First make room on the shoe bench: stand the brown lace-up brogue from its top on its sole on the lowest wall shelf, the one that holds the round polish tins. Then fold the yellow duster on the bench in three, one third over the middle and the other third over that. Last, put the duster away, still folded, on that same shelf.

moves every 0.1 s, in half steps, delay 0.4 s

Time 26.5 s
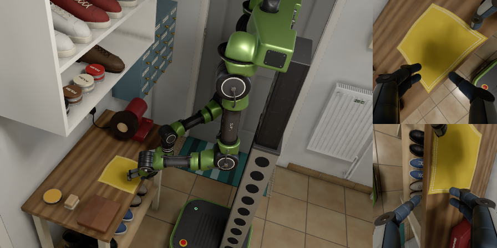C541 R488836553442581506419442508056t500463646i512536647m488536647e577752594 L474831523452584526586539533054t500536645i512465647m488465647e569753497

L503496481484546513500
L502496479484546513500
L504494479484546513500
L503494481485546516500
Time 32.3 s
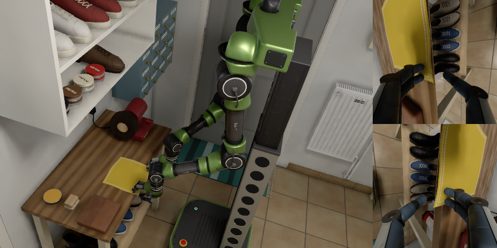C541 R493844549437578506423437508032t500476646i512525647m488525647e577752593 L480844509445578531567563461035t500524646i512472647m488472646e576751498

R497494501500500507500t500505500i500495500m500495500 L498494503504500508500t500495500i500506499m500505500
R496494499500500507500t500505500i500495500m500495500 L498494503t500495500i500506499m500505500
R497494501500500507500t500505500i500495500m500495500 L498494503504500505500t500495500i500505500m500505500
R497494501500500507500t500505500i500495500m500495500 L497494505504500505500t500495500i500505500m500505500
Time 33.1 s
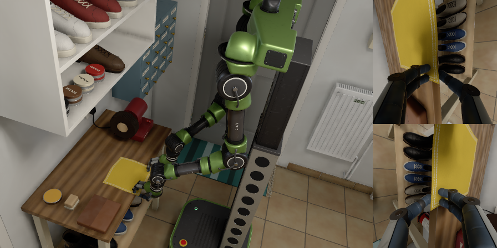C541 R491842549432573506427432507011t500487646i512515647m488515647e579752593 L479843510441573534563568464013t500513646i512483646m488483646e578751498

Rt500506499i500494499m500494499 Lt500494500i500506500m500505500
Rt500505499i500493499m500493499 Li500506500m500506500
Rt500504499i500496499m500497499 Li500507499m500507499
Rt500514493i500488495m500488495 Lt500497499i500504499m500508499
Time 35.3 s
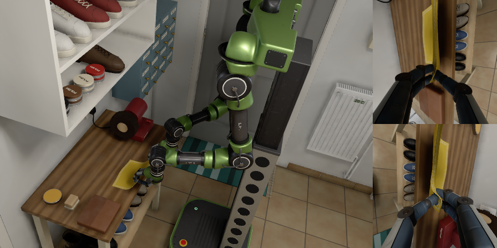C541 R491817549435576504424435506000t500499645i512506647m488506646e583753597 L478818511442576531567565464000t500503646i512491648m488493647e584750497

R476524511 L473520508m500512495
R467568514501502506500 L465564510502502504500t500484491i500515493
R461584515501502506500 L459582511502502504500t500483491m500513494
R456586516501502506500 L455584514501502506500t500482490i500516493
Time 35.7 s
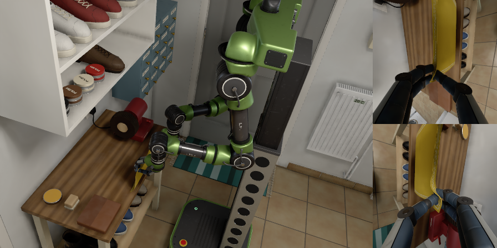C541 R491798548436576504424436505000t500499645i512506647m488506646e583753597 L479799511443577531568564464000t500503646i512491648m488493647e584749497

R449584519501502506500 L449582516501502506500i500517492m500514493
R442578522501502506500 L442576519503502507500t500481489m500515493
R436572525501502506500 L434570521t500480489i500518492
R431568524500500507500 L428566522503502507500t500480488m500516493
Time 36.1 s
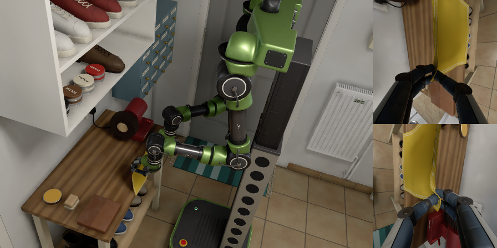C541 R486804550434575505425434506000t500499645i512506647m488506646e581753596 L474804512443575532566566464000t500503646i512491648m488493647e580751497

R427564526500500507500 L425562523t500479487i500519491m500516492
R425560527 L424556524503502507500t500478487m500517492
R426552528501502506500 L424550524t500478486i500520490m500517491
R429544528 L427540524t500477486i500521490
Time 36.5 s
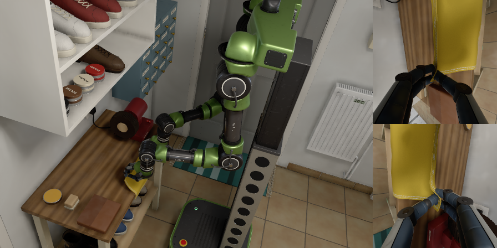C541 R477816553432573506427432507000t500499645i512506647m488506646e576752594 L465817515441573534564568464000t500503646i512491648m488494647e572752497

R433534525 L430532523t500476485i500521489m500518490
R433528525 L431524524t500476484i500522489m500519490
R436522525 L432520523t500475484
R442518522 L441516521t500474483i500523488m500520490
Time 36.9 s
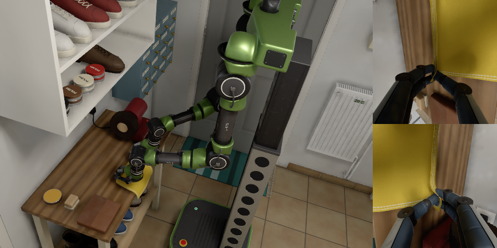C541 R465826557430571506429430507000t500499645i512506647m488505646e566749591 L453827519439571536562570465000t500502646i512492648m488494647e560753498

R456514516 L454512515
R485510509 L482508505t500473482i500524487m500521489
R510510499 L508506498t500473481
R529514495 L527510492t500472481i500525487m500522488
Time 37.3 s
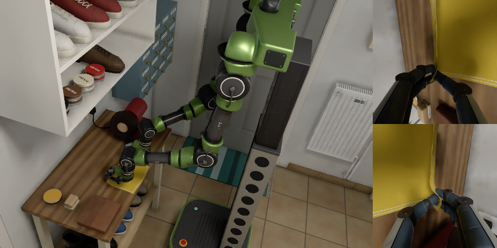C541 R454831560430571507430429507000t500499645i512506647m488505646e554744588 L442832523439571536561571465000t500502645i512492647m488494646e547753499

R536518493 L535516490
R537524491 L534522489
R532526492 L528524490
R522520495 L519518493
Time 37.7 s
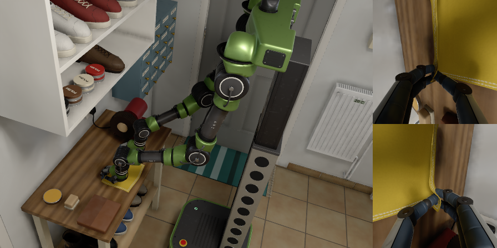C541 R449833562430571507430429507000t500499645i512506647m488505646e548741586 L437834524439571536561571465000t500502645i512492647m488495646e541752500

hold
hold
hold
hold
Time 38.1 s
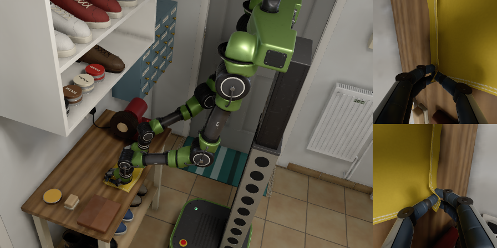C541 R454836560429571507430429507000t500499645i512506647m488505646e551743586 L442837522439571536561571465000t500502645i512492647m488495646e545752499

hold
R502494504 L499490502
R501488506t500521485i500480489m500482490 L496484499t500478485i500520489m500517490
R505488518t500505494i500494495m500495496 L492484487t500494494i500508495m500505496
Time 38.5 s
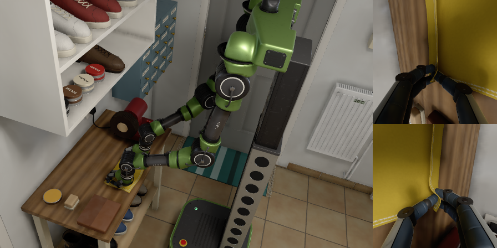C541 R455838560429571507430429507000t500499645i512506647m488505646e552743586 L443838522439571536561571465000t500502645i512492647m488495646e546753499

R511490531t500489500i500506499m500507500 L490488472t500511500i500495499m500492500
R516496544t500485501i500510500m500511501 L486492460t500515501i500492500m500489501
R522498550t500485502i500509500m500512502 L488492453t500516501i500492500m500489501
R530490534498500499500t500491501i500506500m500507501 L506488458498500499500t500509500m500494500
R545482515499500497500t500497500i500502500m500502500 L530482465497500498500t500503500i500498500m500498500
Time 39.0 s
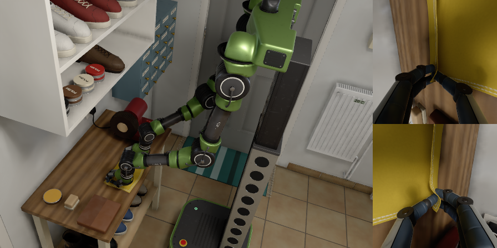C541 R455836560429571507430429507000t500498644i512506647m488505646e553744587 L443837522439571536561571465000t500503645i512492647m488494646e546753499

R571480487498500492500t500501500 L566482472496500492500t500499500
R595484462499500487500 L599484477493500488500
R612490447498500484500 L621488479491500485500
R618492441498500482500 L631490479491500485500
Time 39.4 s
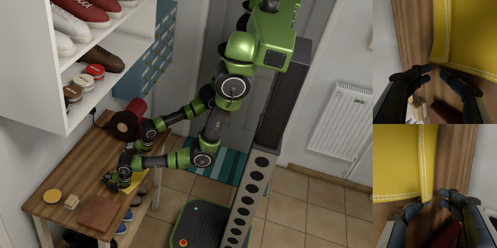C541 R457836566430571507430429507015t500483645i512516647m488515647e558746591 L441836516439571536561571465016t500517645i512485647m488484647e545752498

R621494441498500482500 L633492480489500483500
R614494443498500482500 L627494481491500485500
R584496460 L593496487
R549498477498500492500
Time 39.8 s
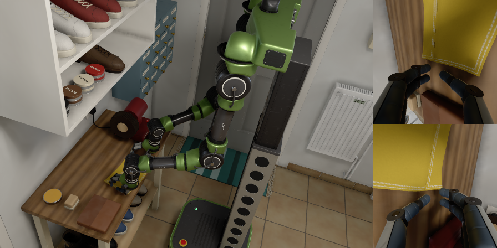C541 R468833564433574506426433508017t500483645i512517646m488516647e569750593 L451834511442574534564567463017t500517645i512484647m488483646e556753498

L521498497
L506498499498500499500
hold
hold
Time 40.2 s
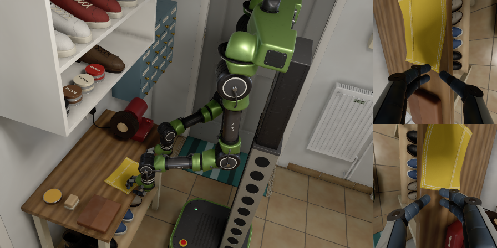C541 R489832554441581506420441508016t500483645i512516646m488516647e578752595 L473833508450581530570559459017t500517645i512484647m488483646e572752498

hold
hold
hold
L503498502
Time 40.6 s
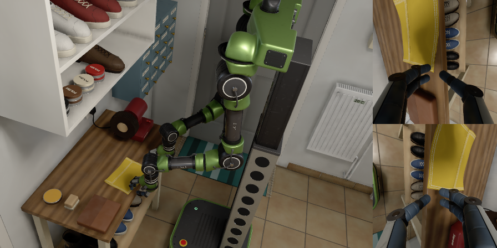C541 R491832553443582505419442509016t500483645i512516646m488516647e578752595 L476833507450582529571558459017t500517645i512484647m488483646e574752498

hold
hold
hold
R501518484500510500500t500496500i500504500m500504500 L490518501500510500500t500505500i500495500m500496500
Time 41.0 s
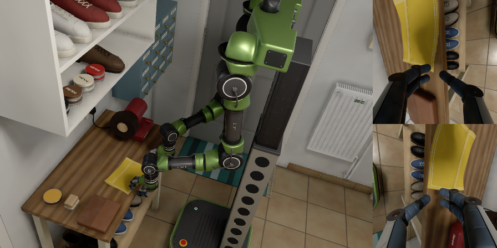C541 R491832553443582505419443509016t500483645i512516646m488516647e579752595 L476833508450582529571557459017t500517645i512484647m488483646e574752498

R498536470500518500500t500487500i500512500m500513500 L478538500500520500500t500513500i500487500m500487500
R498552460500524500500t500479500i500520500m500521500 L470554502500526500500t500521500i500479500m500479500
R496554462500524500500t500482500i500518500 L471556500500524500500
R499552473500518500500 L480552501500516500500
R500544486 L490544501
R503530495 L499530502
